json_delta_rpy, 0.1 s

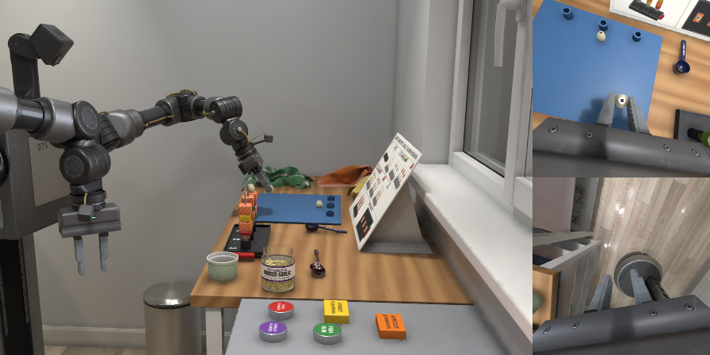R 400 -268 102, 0 0 -100, -71 -71 0, 32. L 519 518 96, 52 13 -85, 24 -97 0, 22. Base. Camera 1057 -1172 511, -30 93 -21, 95 31 0

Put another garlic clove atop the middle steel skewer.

{"left": {"position": {"x": 7.3, "y": -19.2, "z": 10.7}, "grip": 0.17}}
